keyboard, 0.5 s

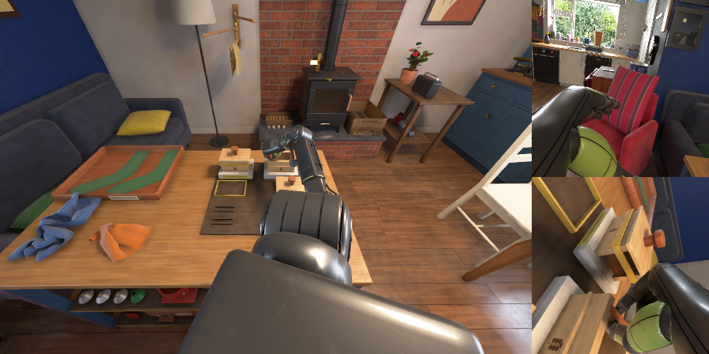R 23 540 708, 0 86 51, -100 -4 6, 0, tips 15 35 124, 16 55 125, 7 45 62, -10 43 56, -22 41 51. L -515 305 -144, -54 56 63, 84 37 39, 96, tips 15 12 123, 21 -106 124, 4 -106 125, -13 -107 122, -28 -104 102. Base. Head -71 43. Camera 642, 0 69 73, 100 0 0

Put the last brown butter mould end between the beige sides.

R> z17 thumb -1 -23 4 index -4 24 4 middle 0 0 4 ring 0 -1 4 little 0 -1 3
